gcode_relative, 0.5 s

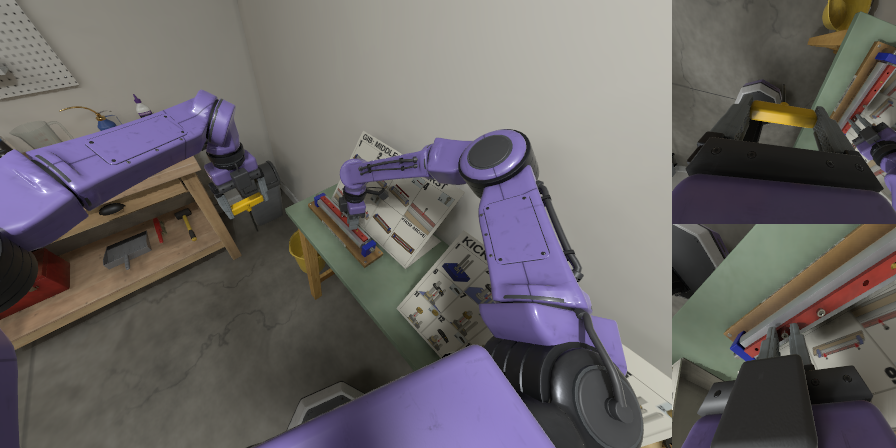R 585 -256 88, -1 0 -100, 99 -16 -1, 18. L 583 39 286, 0 1 -100, 36 -93 0, 83. Base. Camera 123 -27 688, 61 -22 -76, -35 -94 0

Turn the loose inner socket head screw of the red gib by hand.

T1 G91 G1 X0.0 Y-0.1 Z0.1 A0.0 B-0.2 C64.4 S18.3
T2 G91 G1 X0.0 Y0.0 Z0.0 A0.0 B0.0 C0.0 S73.4
